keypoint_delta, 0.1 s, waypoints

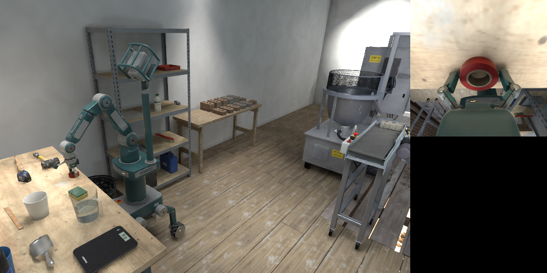R -837 858 1420, 0 100 1, -75 -1 66, 70. Base. Camera 1763, 0 38 93, 100 -1 0

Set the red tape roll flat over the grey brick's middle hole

R500500501484499512516500484
